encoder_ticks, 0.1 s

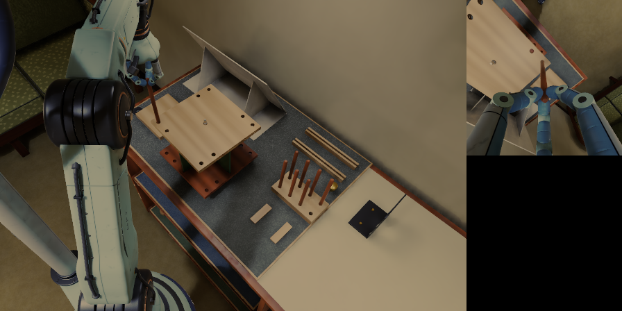R joints -48 23 73 0 80 -57, 364 404 1224, -2 4 -100, -26 96 4, 7, tips 0 -11 146, 11 6 147, -10 5 147. Torso joints 322. Base. Camera 62 -248 1876, 38 40 -83, 73 -69 0
1501,2310,2880,2042,2961,1398,7,0,-11,146,11,6,147,-10,5,147,322,0,0,2048

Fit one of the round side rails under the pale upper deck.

1501,2310,2888,2042,2952,1398,0,0,-3,142,-1,0,141,2,-1,140,322,0,0,2048
